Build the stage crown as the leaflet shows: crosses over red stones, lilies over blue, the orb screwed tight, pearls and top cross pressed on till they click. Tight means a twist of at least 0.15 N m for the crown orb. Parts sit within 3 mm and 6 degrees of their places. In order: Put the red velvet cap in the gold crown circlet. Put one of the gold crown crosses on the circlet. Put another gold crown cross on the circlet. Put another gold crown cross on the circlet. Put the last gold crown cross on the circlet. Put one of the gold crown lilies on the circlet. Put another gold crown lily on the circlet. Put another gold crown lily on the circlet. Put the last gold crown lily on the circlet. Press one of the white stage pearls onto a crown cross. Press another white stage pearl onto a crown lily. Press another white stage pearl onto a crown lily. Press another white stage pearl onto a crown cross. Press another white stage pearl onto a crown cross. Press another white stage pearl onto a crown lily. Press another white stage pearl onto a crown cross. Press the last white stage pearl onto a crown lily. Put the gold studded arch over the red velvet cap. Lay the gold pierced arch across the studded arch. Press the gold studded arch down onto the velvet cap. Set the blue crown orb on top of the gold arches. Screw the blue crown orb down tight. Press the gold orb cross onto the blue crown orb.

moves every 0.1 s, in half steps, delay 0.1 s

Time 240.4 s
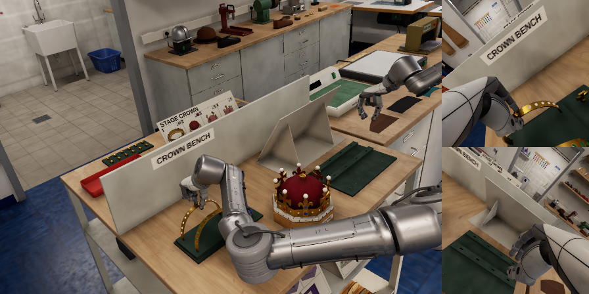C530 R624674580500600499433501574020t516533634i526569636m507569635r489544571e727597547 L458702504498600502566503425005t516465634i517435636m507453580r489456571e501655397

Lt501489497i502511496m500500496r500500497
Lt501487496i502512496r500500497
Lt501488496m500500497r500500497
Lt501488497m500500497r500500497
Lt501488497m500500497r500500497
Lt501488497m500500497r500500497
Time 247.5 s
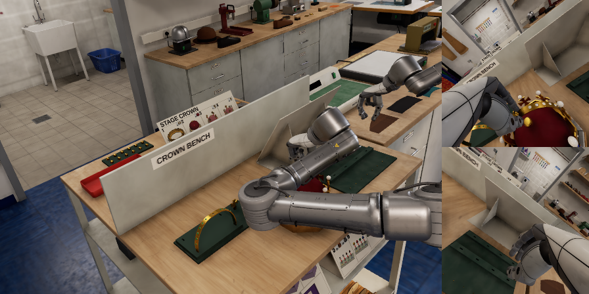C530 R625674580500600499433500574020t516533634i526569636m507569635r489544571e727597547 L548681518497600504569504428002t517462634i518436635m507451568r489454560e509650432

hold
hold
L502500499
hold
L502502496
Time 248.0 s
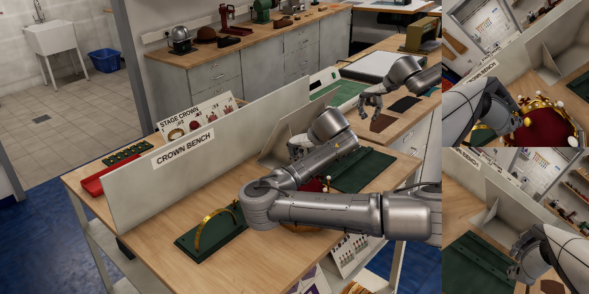C530 R625674580500600499433501574020t516533634i526569636m507569635r489544571e727597547 L548681518497600504569504428002t517462634i518436635m507451568r489454560e509650432

L502502496
L500504497
L500504497
L499506496t506473489
L499508496
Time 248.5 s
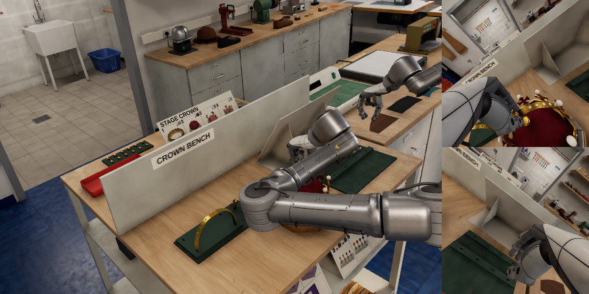C530 R625674580500600499433501574020t516533634i526569636m507569635r489544571e727597547 L549682518497600503569504428002t517462634i518436635m507451568r489454560e509651432

L500508497
L500506497
L500506497
L500508497t507473489
L500508497t507473489
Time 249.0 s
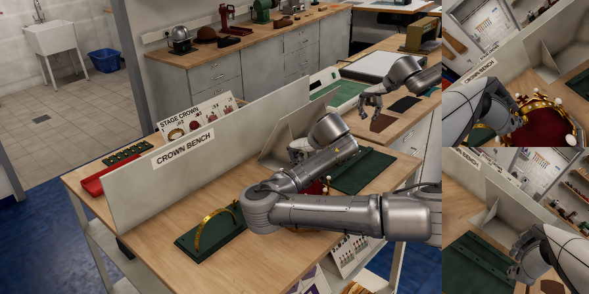C530 R625674580500600499433501574020t516533634i526569636m507569635r489544571e727597547 L549685518497600504569504428002t517462634i518436635m507451568r489454560e509653432

L499508496t507473489
L499508496t507473489
L500506497t507473489
Lt507473489
Lt507473489
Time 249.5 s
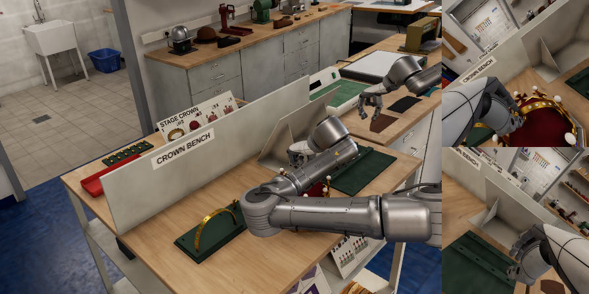C530 R625674580500600499433501574020t516533634i526569636m507569635r489544571e727597547 L548688518497600504569504428002t517462634i518436635m507451568r489454560e509655431

Lt507473489
Lt507473489
Lt504484495i502516495
Lt500499500i500502500
Lt500501500i500500499
Li500500499
Lt500500499i500500499
Li500499500
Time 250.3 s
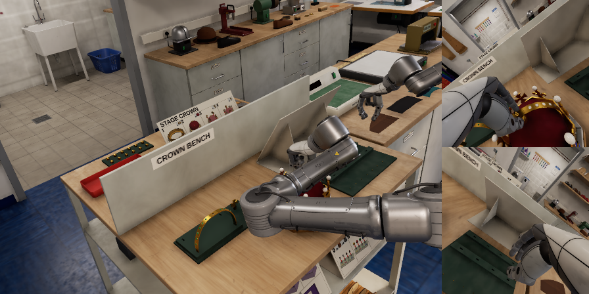C530 R625674580500600499433501574020t516533634i526569636m507569635r489544571e727597547 L549688518497600504569504428006t516464634i518434635m507451568r489454560e509655431

Lt500504500i500496500
Lt499508500i499492500m500501505r500502505
Lt499506500i499495500m500501504r500501506
Lm500502508r500501506
Lm500501506r500501506
L500496497m500500505
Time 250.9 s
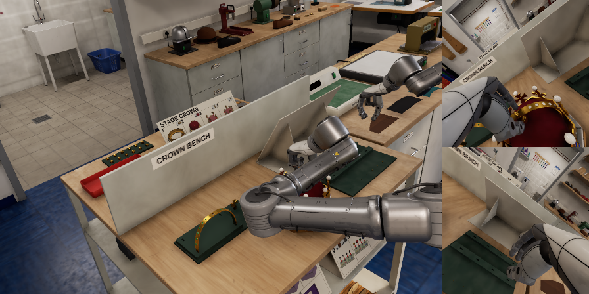C530 R625674580500600499433501574020t516533634i526569636m507569635r489544571e727597547 L549688518497600504569504428015t515471634i517427635m507453573r489455566e509655431

Lr500501503
Lm500500502
Lm499500502
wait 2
L500476497
L498454494i499502500e497468505
